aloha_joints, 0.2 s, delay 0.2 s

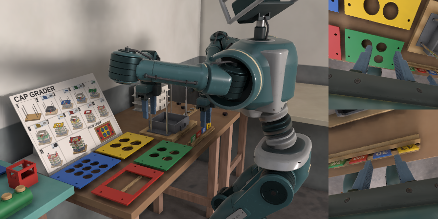R joints 98 34 -117 139 -103 70 -75, 259 -114 59, 0 0 -100, 0 -100 0, 45. L joints 104 43 -102 119 -82 83 -106, 385 146 161, 0 0 -100, 0 -100 0, 45. Torso joints 330. Base. Camera -259 1159 584, 47 -82 -32, -87 -49 0
[1.822, 0.752, -1.777, 2.069, -1.429, 1.455, -1.851, 0.40, 1.713, 0.602, -2.047, 2.428, -1.802, 1.228, -1.301, 0.41, 0.330, 0.000, 0.000, 0.000]

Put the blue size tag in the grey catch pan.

[1.822, 0.752, -1.777, 2.069, -1.429, 1.455, -1.851, 0.40, 1.656, 0.585, -2.086, 2.401, -1.882, 1.210, -1.283, 0.41, 0.330, 0.000, 0.000, 0.000]
